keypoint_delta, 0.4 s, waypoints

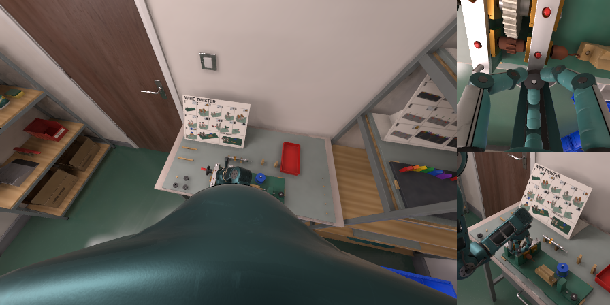R -11 785 251, 0 100 0, 86 0 -52, 22, tips 0 -19 152, 16 9 151, -18 10 152. Base. Camera 912, 0 87 50, 100 0 0

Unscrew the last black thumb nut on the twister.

R502500500508500476491500524t500518491i479487486m522487486 B500500500
